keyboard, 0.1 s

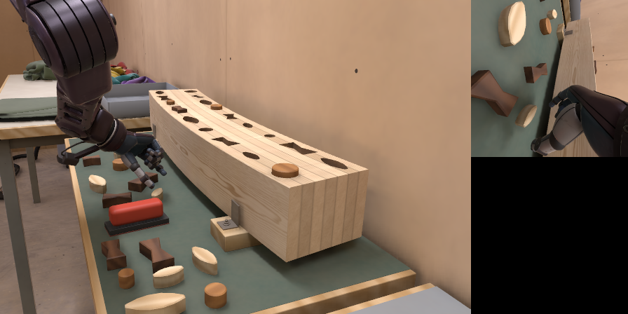R -159 312 823, 64 76 -11, 17 1 99, 42, tips 12 2 104, 13 77 105, 5 36 64, -8 33 55, -18 33 50. Base. Camera 1126, 0 31 95, 100 -1 0

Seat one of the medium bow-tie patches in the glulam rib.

> z24 thumb 0 -3 -1 index 0 1 0 middle 0 25 14
